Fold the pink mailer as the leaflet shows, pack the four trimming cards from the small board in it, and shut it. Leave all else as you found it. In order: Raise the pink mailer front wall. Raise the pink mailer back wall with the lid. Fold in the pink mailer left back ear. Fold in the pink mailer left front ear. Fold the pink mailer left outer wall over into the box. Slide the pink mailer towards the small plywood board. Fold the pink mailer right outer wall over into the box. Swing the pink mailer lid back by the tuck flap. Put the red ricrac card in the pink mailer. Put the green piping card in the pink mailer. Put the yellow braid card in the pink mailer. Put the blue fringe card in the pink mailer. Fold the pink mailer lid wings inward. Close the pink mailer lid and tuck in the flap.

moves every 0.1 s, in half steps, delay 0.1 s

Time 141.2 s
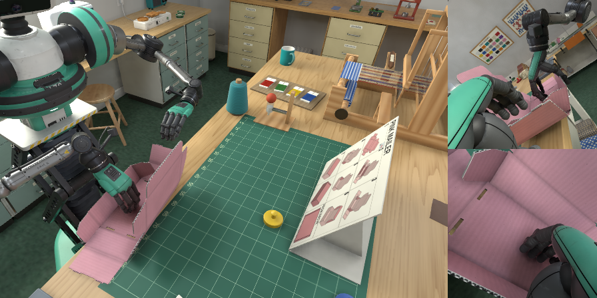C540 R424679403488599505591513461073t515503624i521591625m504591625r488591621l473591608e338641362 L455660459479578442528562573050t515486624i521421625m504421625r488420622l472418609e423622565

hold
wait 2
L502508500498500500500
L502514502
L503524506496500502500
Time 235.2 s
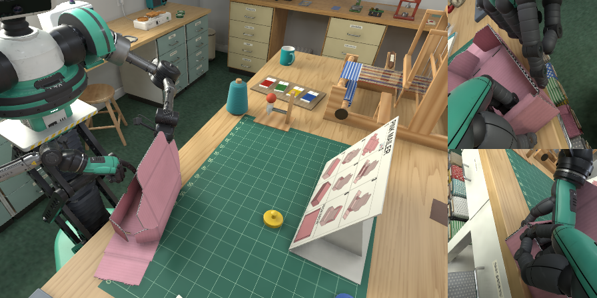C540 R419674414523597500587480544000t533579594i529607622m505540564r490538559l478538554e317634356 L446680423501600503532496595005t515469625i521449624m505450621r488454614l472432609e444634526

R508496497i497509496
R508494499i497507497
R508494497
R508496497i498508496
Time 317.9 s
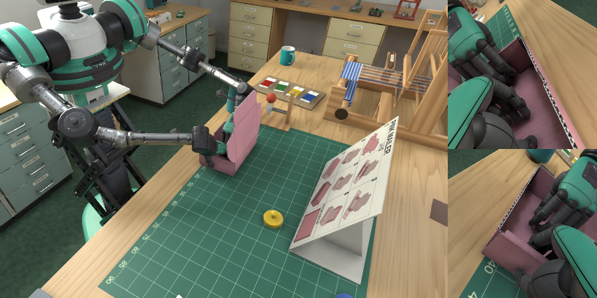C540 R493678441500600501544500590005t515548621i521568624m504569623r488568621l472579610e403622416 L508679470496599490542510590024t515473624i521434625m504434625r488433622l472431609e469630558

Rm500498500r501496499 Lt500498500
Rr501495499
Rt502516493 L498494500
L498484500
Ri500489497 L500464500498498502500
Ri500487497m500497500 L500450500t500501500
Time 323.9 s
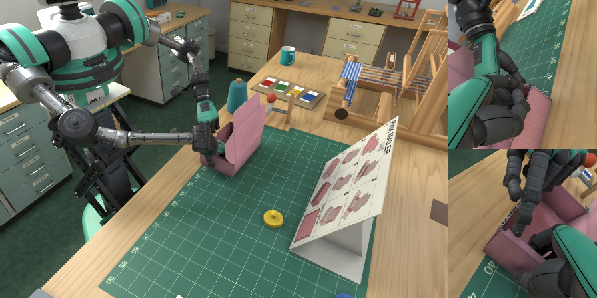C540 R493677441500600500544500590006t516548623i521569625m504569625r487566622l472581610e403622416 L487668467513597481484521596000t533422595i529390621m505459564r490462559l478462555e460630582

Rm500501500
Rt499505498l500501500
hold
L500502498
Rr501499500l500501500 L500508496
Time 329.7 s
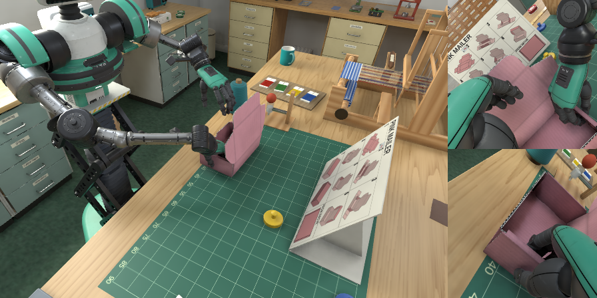C540 R493677441500600501544500590003t516550622i521568625m504567624r487565621l472588610e403622416 L495633466511599487432517572086t515502624i521402626m504402625r488403621l472401605e470626568

L521456486502486500500t500487500i500511500m500512500r500512500l500508503
L524454482502486502500t500487500i500511500m500512500r500512500l500509502
L528456479502486502500t500489500i500511500m500512500r500512500l500511501
L530460477500486502500t500496500i500504500m500505500r500505500l500507500
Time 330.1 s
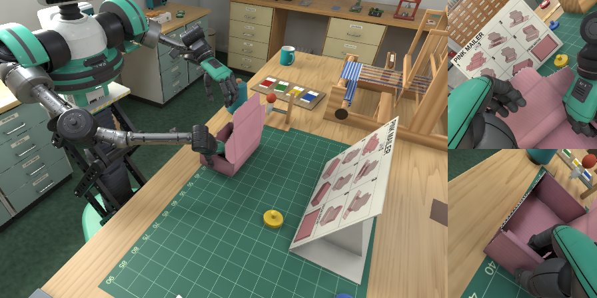C540 R493677441500600501544500590003t516550622i521568625m504567624r487565621l472588610e403622416 L499624463512599489426516565056t515488624i521417626m504417625r488417621l473412609e473623560

L534464475500486500500t500498500i500505500m500505500r500504500l500506500
Rt505536475m500493498r501493498 L536468475502488500500t500499500i500502500m500501500l500504500
L538472474502488502500t501484498i500510499m500505499
L540480472500488502500t500499500i500501500m500501500
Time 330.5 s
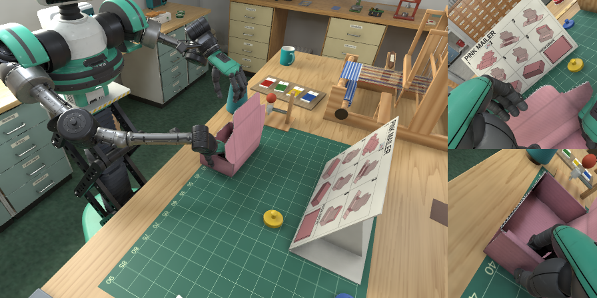C540 R493677441500600501544500590003t516550622i521568625m504567624r488565621l472588610e403622416 L506617458511599491420514558046t515484624i520423626m504422625r488423622l472420609e476619550

L542492472500490500500t500502500
L544504474500490498500
L538518478
L525536486e498504496
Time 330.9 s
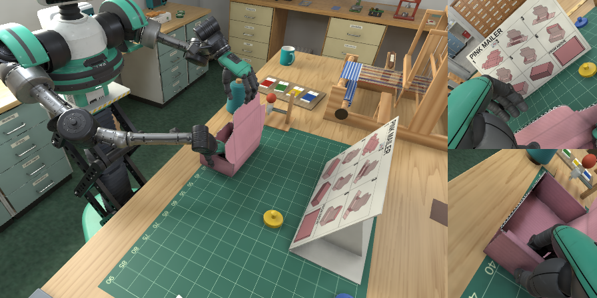C540 R493677441500600501544500590003t515550622i521568625m504567624r488565621l472588610e403622416 L514617453511599493416513552044t515482624i521423626m504424625r488423622l472421609e477616542

L511544493500498500500
L506538497
L502526500
L500514500
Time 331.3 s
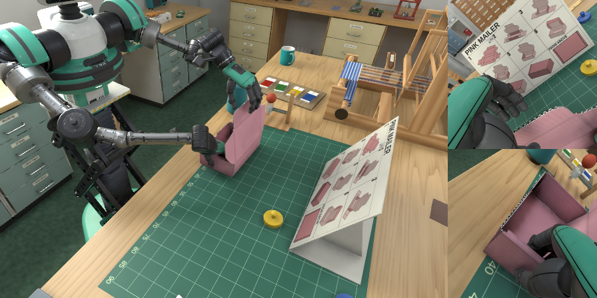C540 R493677441500600501544500590003t515550622i521568625m504567624r488565621l472588610e403622416 L517624451511599493415513551044t515483624i521423626m504424625r488423622l472421609e476617542

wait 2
Lt500498500i500503500m500503500r500502500l500503500
Lt500495500i500506500m500505500r500505500l500506500
Lm500505500l500506500
Lt500496500i500506500m500505500r500505500l500506500
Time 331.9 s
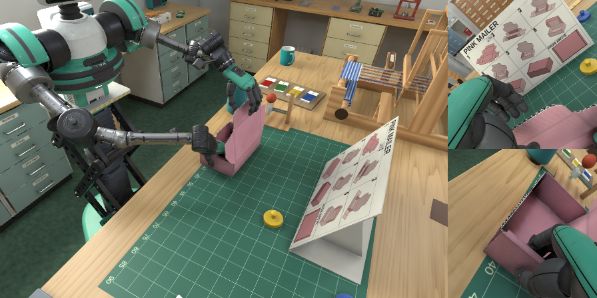C540 R493677441500600501544500590003t515550622i521568625m504567624r488565621l472588610e403622416 L517625451511599493415514551040t515481624i521426626m504426625r488425622l472424609e476618542

Lt500496500i500506500m500505500r500505500l500506500
Li500506500m500505500r500505500l500505500
Lt500496500i501506500m500505500r500505500l500505500
Lt500496500i501506500m500505500r500505500l500505500
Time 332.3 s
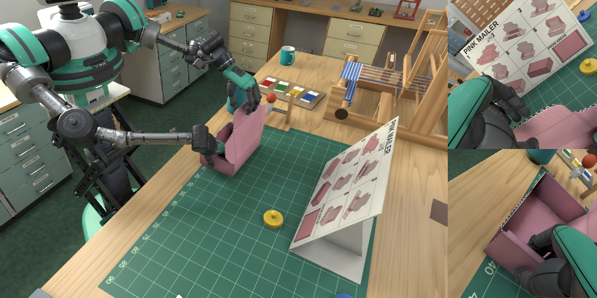C540 R493677441500600501544500590003t515550622i521568625m504567624r488565621l472588610e403622416 L517625451511599493415514551028t515476624i520434626m504432625r488431622l472432609e476618542

Lt500496500i500506500m500505500r500505500l500505500
Lt500496500i500506500m500505500r500505500l501505500
Lt500496500i500506500m500506500r500505500l501505500
Lt499495500i500506500m500506500r500505500l500505500
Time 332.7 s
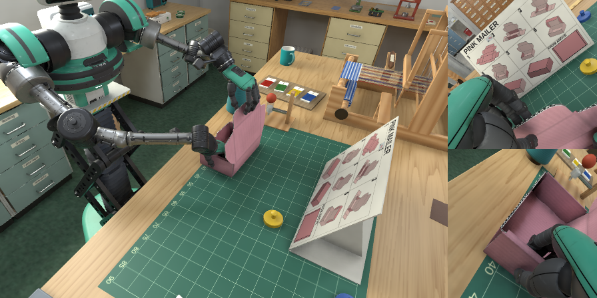C540 R493677441500600501544500590003t515550622i521568625m504567624r488565621l472588610e403622416 L517625451511599493415514551017t516471624i521441626m504439626r488438622l472438609e476618542

Lt499495500i500507500m500506500r500505500l500504500
Lt500495500m500506500r500505500l500504500
Lt500495500m500505500r500505500l500505500
Lt500495500r500505500
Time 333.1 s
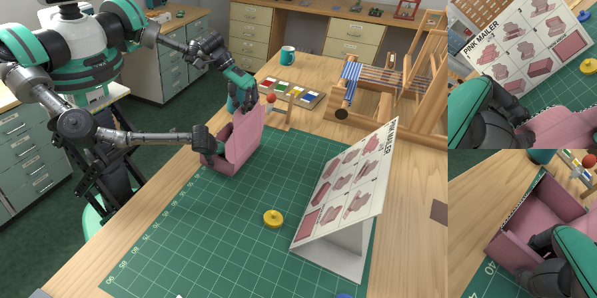C540 R493677441500600501544500590003t515550622i521568625m504567624r488565621l472588610e403622416 L517625451511599493415514551004t515466624i521448626m504446626r488444622l472443609e476618542

Lt501494498i499506498m500502499r500506500l500505500
Lt503478491i498515494m501506496r500506500l500505500
Lt505464480i497523489m501511494r501505497
Lt506458474i498525486m501512493r501507496
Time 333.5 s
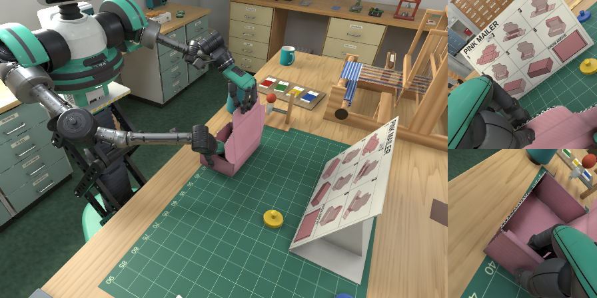C540 R493677441500600501544500590003t515550622i521568625m504567624r488565621l472588610e403622416 L517625451511599493415514551000t515463624i520450625m504449625r487449622l472449609e476618542

Lt506458475l502502499
Lm501511494r501505498l502503499
Li497525486l501502499
hold
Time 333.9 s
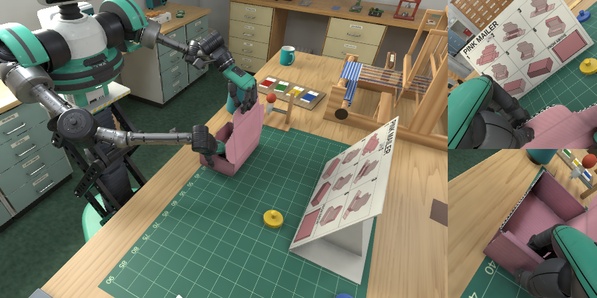C540 R493677441500600501543500590003t515549622i521568625m504567624r488566622l472588610e403622416 L517625451511599493415514552000t515462624i521451625m503450625r487450621l472451609e476618543

hold
L498498500498500496500
L498498500493500491500
L496500502490498483500
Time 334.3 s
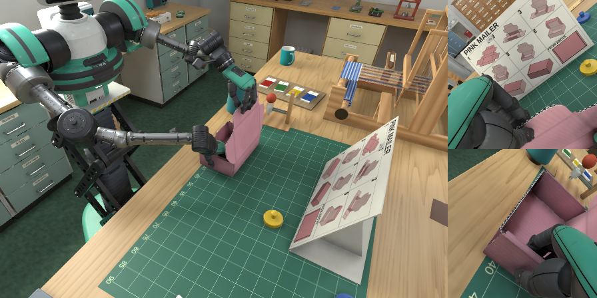C540 R493677441500600501543500590003t515549622i521568625m504567624r488566622l472588610e403622416 L517625451513599492416516552000t515462624i521451625m502451624r488451621l472451609e476619543

L496500502488498479500
L496500502486500477500
L496502502486500477500
L496502502486498477500
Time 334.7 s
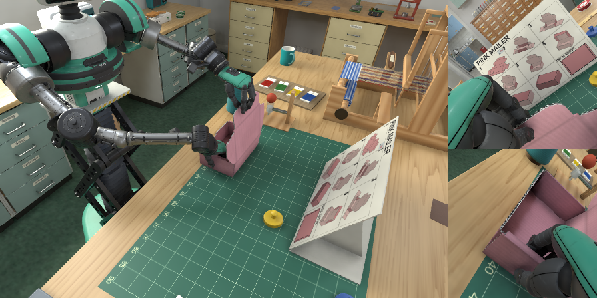C540 R493677441500600501543500590003t515549622i521568625m504567624r488566622l472588610e403622416 L517625451527595483419532550000t515462624i521451625m502451625r488450621l472450609e474622548

L496502502486498477500
L496502502486498475500
L494504503484498475500
L494504503484498477500
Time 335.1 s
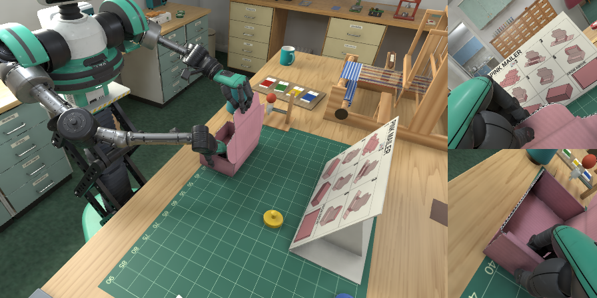C540 R493677441500600501543500590003t515549622i521568625m504567625r488566622l472588610e403622416 L517625451542587475426549546000t515462624i521451625m502451625r488450622l471449610e472626554

Rm501493498r500492497 L494504503484498477500
L496506502486498475500
L496506502484498475500e484516524
L496508502484498475500
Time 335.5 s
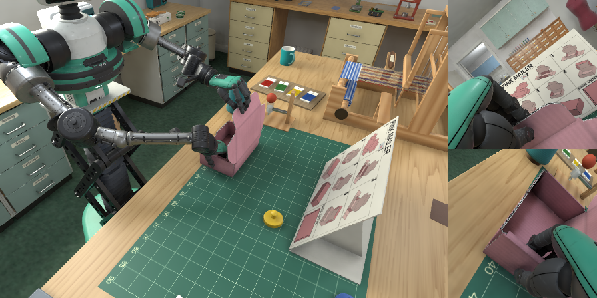C540 R493677441500600501543500590003t515550622i521568625m504568625r487566621l472588610e403622416 L516626452555577467435564541000t515462624i521451625m502451625r488450622l471448610e469630559

L496508502484498475500
L496510502484498477500
L498512502484498477500
L498514502484498475500
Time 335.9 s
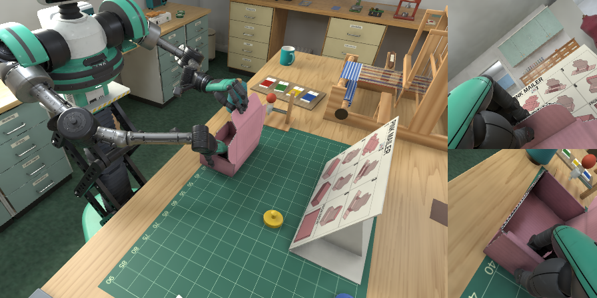C540 R493677441500600501544500590003t515550622i521568625m504568625r487566621l472588610e403622416 L515627452565564459446577534000t515462624i521451625m502451625r488450622l471448610e466633563

L498516502484498475500
L500516502486498481500
L502514502489498487500
L502510500
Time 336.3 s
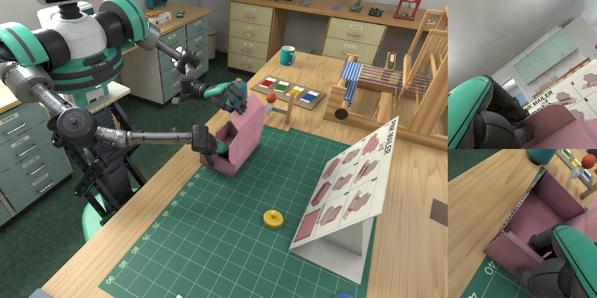C540 R493677441500600501544499590003t515550622i521568625m504568625r487566621l472588610e403622416 L515628452574550454458587527000t515462624i521451625m502451625r488450622l471448610e462637566

Lt505459476i497525487r501506497l502506498
hold
L504506500498498500500
hold
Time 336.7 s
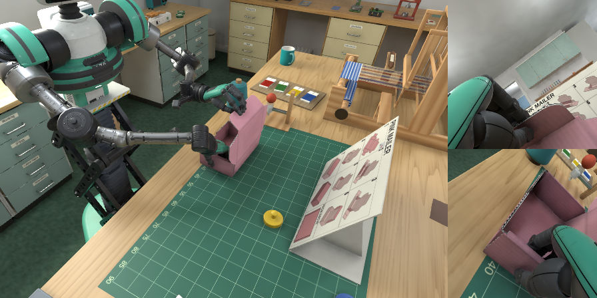C540 R493677441500600501544499590003t515550622i521568625m504568625r487566621l472588610e403622416 L515629452575548454460588526000t515462624i521451625m502451625r488450622l471449610e461638566

hold
hold
L504506500494498497500
L504510500491498491500
L504514500489498485500
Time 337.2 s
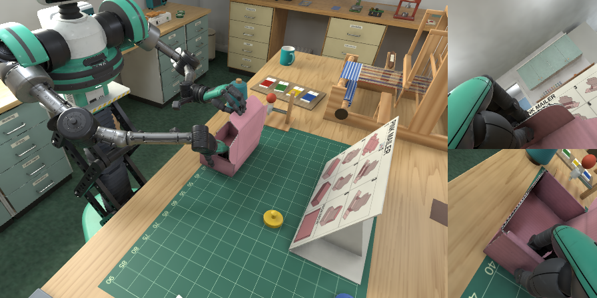C540 R493677441500600501544499590003t515550622i521568625m504568625r487566621l472588610e403622416 L515629452576545453462589524000t515462624i521451625m502451625r488450622l471449610e461639566

L504518500486498481500e489516495
L502522500484498479500
L502524500484498479500
L504526500484498479500
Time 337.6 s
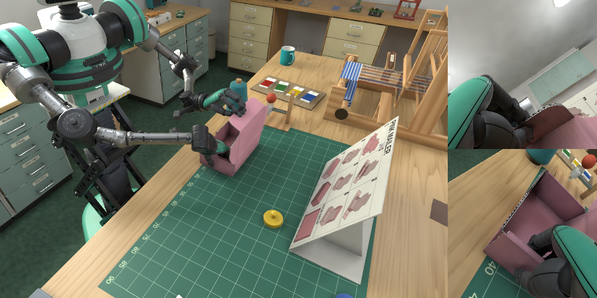C540 R493677441500600501544499590003t515550622i521568625m504568625r487566621l472588610e403622416 L515631452581530450475595517000t515462624i521451625m502451625r488450622l471450610e459641566

L506526497484498477500
L508528497484500479500
L508526497486500481500
L508522497489500485500
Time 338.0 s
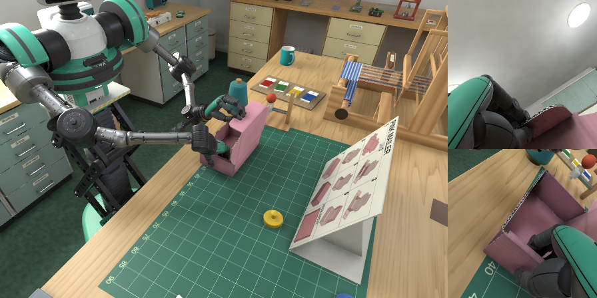C540 R493677441500600501544499590003t515550622i521568625m504568625r487566621l472588610e403622416 L515634452584512448490599507000t515462624i521451625m502451625r488450621l472451609e457644563

L508518497491498489500
hold
hold
L504506500498500502500t505459476m503511494l500502499
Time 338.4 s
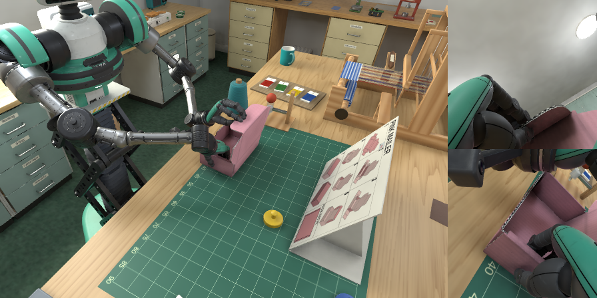C540 R493677441500600501544499590003t515550622i521568625m504568625r487566621l472588610e403622416 L516636452585503448498600502000t515462624i521451625m502451625r488450621l472452609e457645560

hold
hold
Lm500509496
L500504500501498506500t501477491i499513495m500504498r500503499l500501500
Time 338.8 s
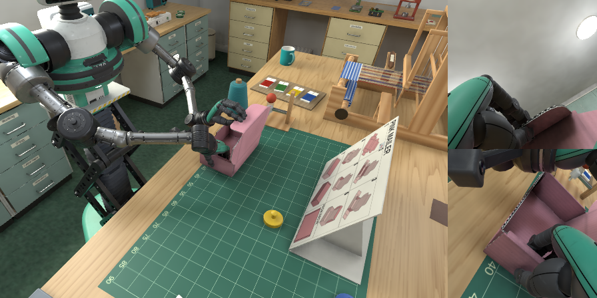C540 R493677441500600501544500590003t515550622i521568625m504568625r487566621l472588610e403622416 L516636452585503448498600502000t515462624i521451625m505450625r488450621l472452609e457645559

L492500503505498512500t499500500i500499500m500501500r500501500l500501500
L483492510510500519500t500501500m501499500r500499500l500499500
L475482516515500527500t499501499i497498500m500498499r500498500l499498500
Rm500494499r501492497 L470476523517500531500t500501499i499498500m500498499r500497500
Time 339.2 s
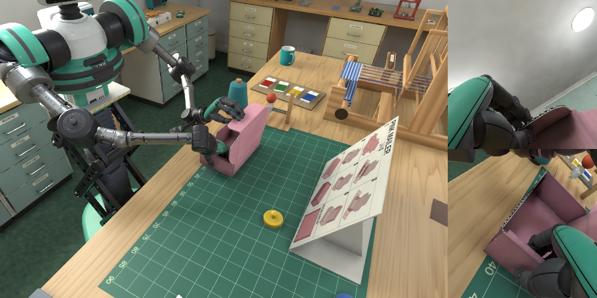C540 R493677441500600501544500590003t515550622i521568625m504567625r487565621l472588610e403622416 L513635453585512448489599507001t515465624i522449626m504449625r487449622l471451609e456645562

L468474527519500532500t500502500i499498500m500497500r500497500l500498500
L467472533519500530500t500507500i500488500m500490500r501491499l500484501e502476546
L468470541519500530500t500511500i500482500m500485500r500486500l501478500
L476472548519500530500t500515500i500482499m500482500r500482500l502479499
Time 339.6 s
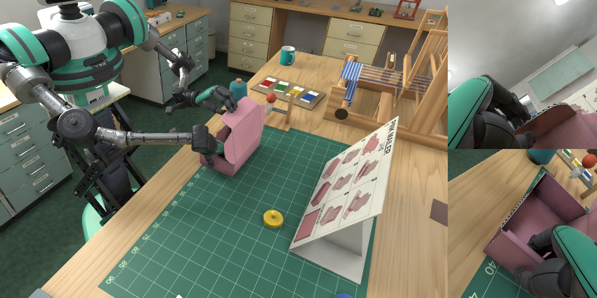C540 R493677441500600501544500590003t516550622i521568625m504567625r488565621l472588610e403622416 L507631459579537451468593519012t515469624i521442626m504442625r488443621l471441610e455643572

L490478549517500533500t500517501i500483500m500483501r500482500l501484499
L505480550511500533500t500518501i500484500m500483501r500481500l500483500
L517482549505502534500t500512500i500487500m500487500r500486500l501490501
L525486548499506534500t500505500i500493500l501496500
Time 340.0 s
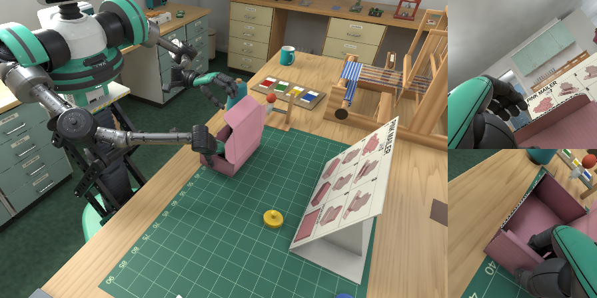C540 R493677441500600501544500590003t516550622i521568625m504567625r488565621l472588610e403622416 L505627469568558456449581528055t515490625i521419626m504420626r488419622l472416610e457634581

L528490546493508535500l500498500e506426560
L528492546491508535500
L530492543489510533500
L532492541487510531500
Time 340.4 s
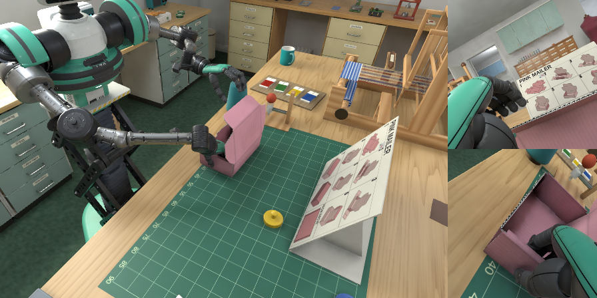C540 R493677441500600501544500590003t516550622i521568625m504567625r488565621l472588610e403622416 L510626478550571450433568529062t515492625i521415625m504415625r488414622l472412610e459620593

L534496541487510531500
L534496539487510531500
L534498539487510531500
L536498537489510533500
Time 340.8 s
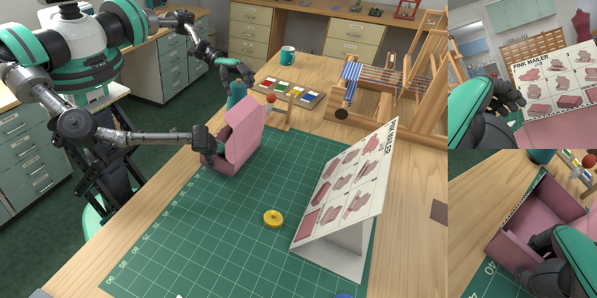C540 R493677441500600501544500590003t516550622i521568625m504567625r488565621l472588610e403622416 L516625486530574440421555528062t515492625i521415626m504415625r488414622l472412610e456605602

L540500539489510533500
L545500536489510531500
L551506533491508531500
L557508529491508531500
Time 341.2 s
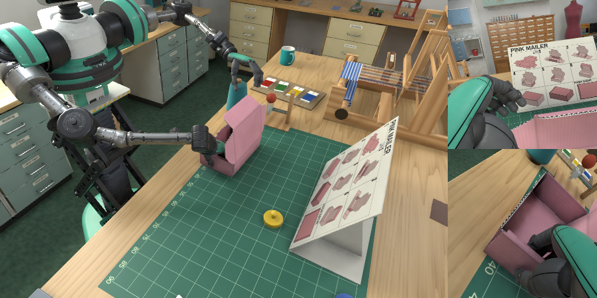C540 R493677441500600501544500590003t516550622i521568625m504567625r488565621l472588610e403622416 L524625493509574434413538531062t515492625i521415626m504415625r488414622l472412610e454596605

L560512523491508531500
L564516514489508531500
L562524502489510531500
L557528491489510529500
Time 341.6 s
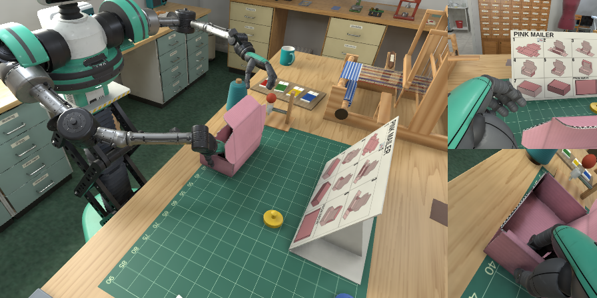C540 R493677441500600501544500590003t516550622i521568625m504567625r488565621l472588610e403622416 L535628496489569429408521534062t515492625i521415626m504415625r488414622l472412610e458603600

L547528484492508523500
L533524483495504516500
L515514491
hold
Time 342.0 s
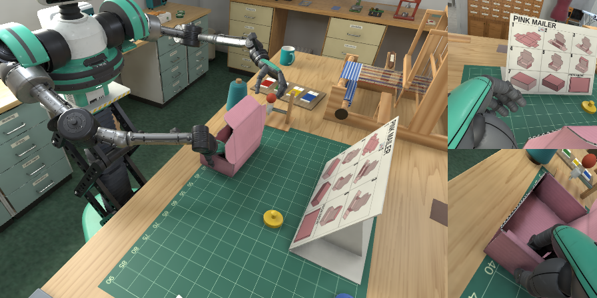C540 R493677441500600501544500590003t516550622i521568625m504567625r488565621l472588610e403622416 L544633493475563426408508538062t515492625i521415626m504415625r488414622l472412610e464615588

hold
hold
L496506496498498500500i500501500m500501500r500501500
L491516491496496498500t500495500i500506500m500507500r500507500l500505500
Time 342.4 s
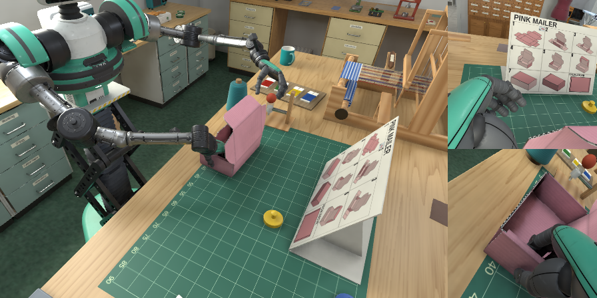C540 R493677441500600501544500590003t516550622i521568625m504567625r488565621l472588610e403622416 L543633493476563426408508538062t515492625i521415626m504415625r488414622l472412610e465615587

L486524483494496497500t500490500i500512500m500512500r500512500l500511500
L486530477492496497500t500490500i500512500m500512500r500512500
L485532469490498499500t500490500i500505500m500505500r500505500l500508499
L487530467492498503500t500497500i500503500m500503500r500503500l500503500
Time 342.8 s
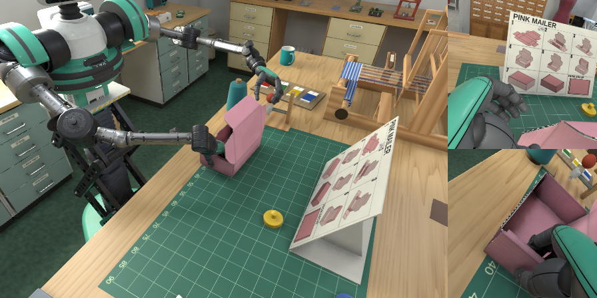C540 R493677441500600501544500590003t516550622i521568625m504567625r488565621l472588610e403622416 L541638490479560423407512535041t515483625i521427626m504427625r488426622l473423610e463618588

L491524471494500503500t500496500l500502500
L496516478t501493498i500506499m500503499
L497508488498500500500t500498500i500501500m500501500
hold
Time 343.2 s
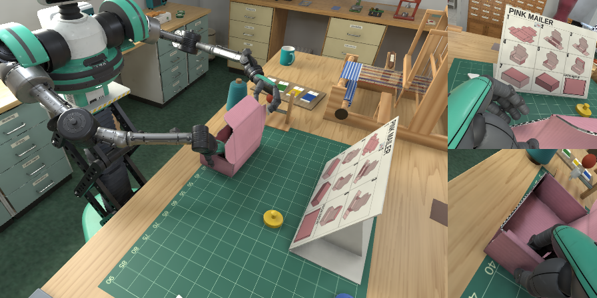C540 R493677441500600501544500590003t516550622i521568625m504567625r488565621l472588610e403622416 L540643484478557421407512534031t515476624i521430625m504429625r488428622l473426609e463622586

hold
Lt500501500
hold
Lt500494500i500506500m500505500r500505500l500504500
L500500500
Lt500494500i500506500m500505500r500505500l500504500
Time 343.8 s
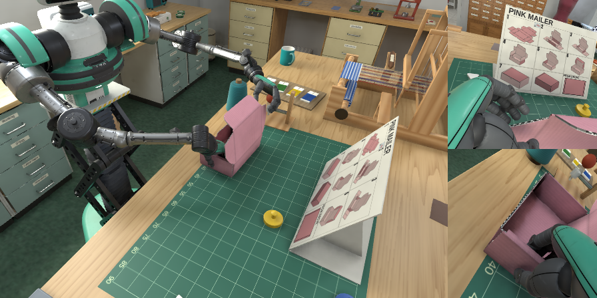C540 R493677441500600501544500590003t516550622i521568625m504567625r488565621l472588610e403622416 L539643484478556420407512534032t515477625i521430626m504430625r488429622l473427609e463622586

Lt500494500i500506500m500505500r500505500l500505500
Lt500495500i500506500m500505500r500505500l500505500
Lt500495500i500506500m500505500r500505500l500505500
Lt500495500i500506500m500505500r500505500l500506500
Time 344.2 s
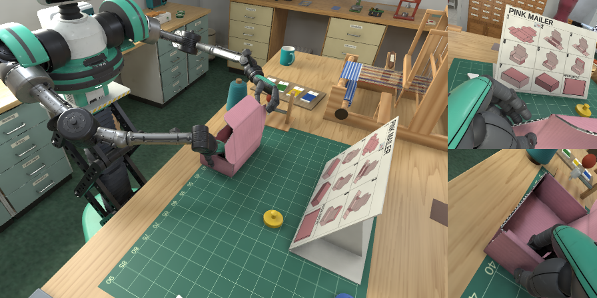C540 R493677441500600501544500590003t516550622i521568625m504567625r488565621l472588610e403622416 L539643484478556420407512534016t515469625i521438626m504437625r488436622l473433609e463622585

Lt500495500i500506500m500505500r500505500l500506500
Lt500494500i500507500m500505500r500505500l500506500
Lt500494499i500506499m500505500r500505500l500506500
Lt500494499i500503499m500505500r500505500l500506500
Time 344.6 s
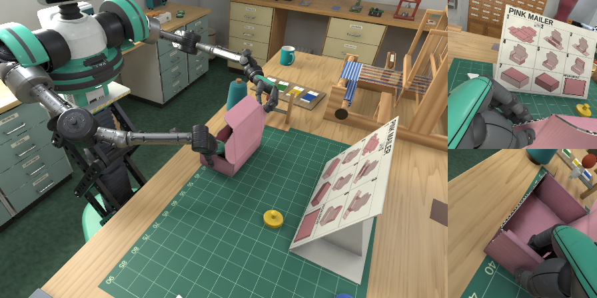C540 R493677441500600501544500590003t516550622i521568625m504567625r488565621l472588610e403622416 L539643484478556420407512534004t515463625i521445626m504443625r488442622l473440610e463622585

Lt500498499m500505500r500506500l500505500
Lt501489497i499507498m500501499r500502499l500507500
Lt503472487i499516493m500505496r500504498
Lt506458476i498524488m500509494r501506498
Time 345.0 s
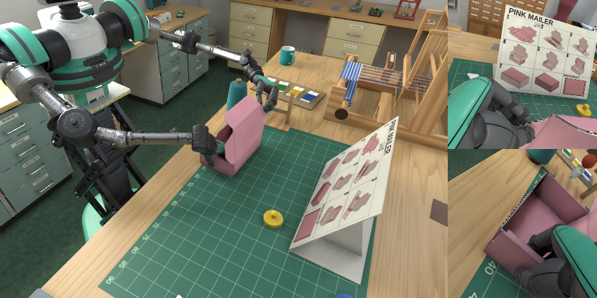C540 R493677441500600501544500590003t516550622i521568625m504567625r488565621l472588610e403622416 L539643484478556420407512534000t515462625i521447626m504447626r487447622l472447610e463622585

Rt505535476m500493498r501493498 Lt506457473i496526487m500511494r501506498
Lr501506497
Li496527486r501507497
Li497527485r501506497
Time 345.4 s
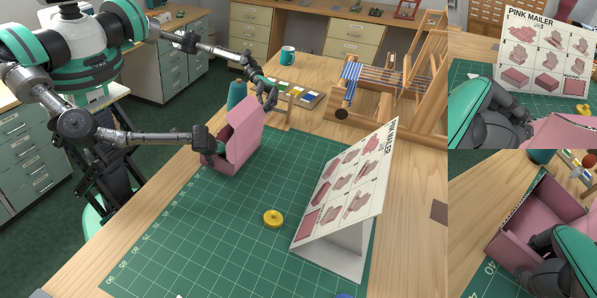C540 R493677441500600501544500590003t516550622i521568625m504567625r488565621l472588610e403622416 L539643484478556420407512534000t515459624i522448626m502447624r487447622l473451610e463622585

hold
L498500502500494502500
L496502502500484502500
L492502505498474502500
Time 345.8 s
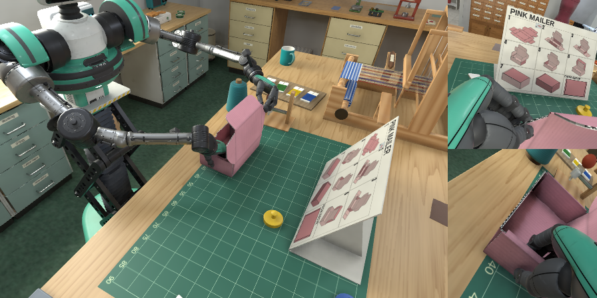C540 R493677441500600501544500590003t516550622i521568625m504567625r488565621l472588610e403622416 L539643484480556420406511531000t515459624i521448626m502447624r487447621l473451610e463622586

L488504505498468504500
L486504503498466504500e486486525
L486502499498468504500
L488502497496466504500
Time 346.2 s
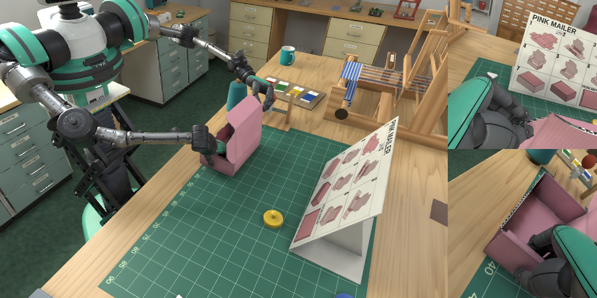C540 R493677441500600501544500590003t516550622i521568625m504567625r488565621l472588610e403622416 L538643485497555416401510510000t515459624i521448626m502447624r487447622l473451610e461617592

L488502497496464504500
L488502497496462504500
L488502497498460504500
L490502497498460504500e479562466
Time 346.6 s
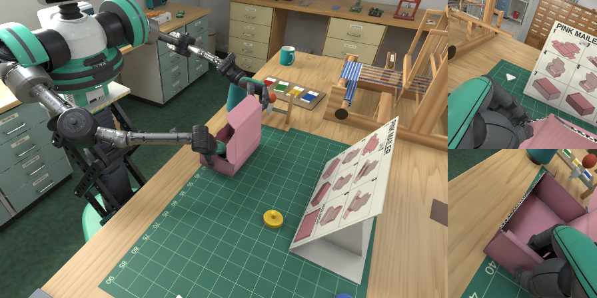C540 R493677441500600501544500590003t516549622i521568625m504567625r488565621l472588610e403622416 L536643484516553417401508486000t515459624i521448626m502447624r487447622l473451610e456626591

L490502497496462504500
L489502495496462504500
L489502495496462504500
L489502493498460504500
